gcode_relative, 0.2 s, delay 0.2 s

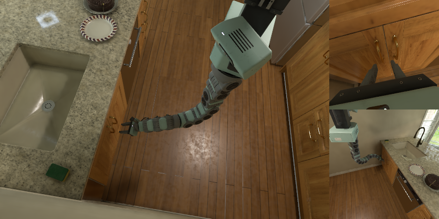R 378 -472 665, 16 -73 -66, -98 -21 0, 46. Base. Camera 762 -107 2074, -41 -10 -91, -38 92 8

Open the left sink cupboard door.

G91 G1 X7.0 Y-15.1 Z-13.9 A0.3 B0.2 C-0.2 S45.6
M100 (base) 0.3 -0.1 0.0
